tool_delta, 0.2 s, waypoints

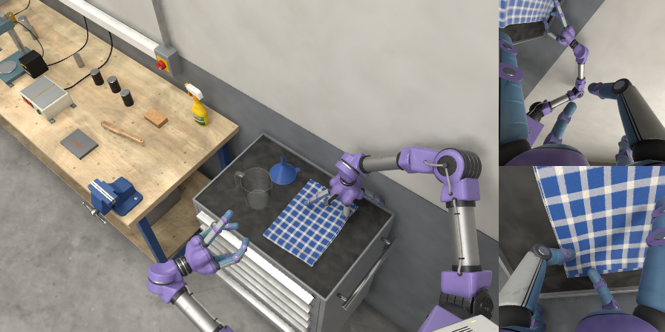R 254 1615 965, 0 100 0, 5 0 100, 41, tips 0 -30 179, 146 0 157, 0 31 179, -146 0 157. L -131 1312 693, 86 0 52, -52 1 86, 40, tips 0 30 179, 144 0 159, 0 -29 179, -144 0 159. Camera 1640, -6 81 59, 100 7 0

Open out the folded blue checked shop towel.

R500500501500500500501t500499500i500500500m500500500r500500500 L500500500t500500500i503500497m500500500r497500497
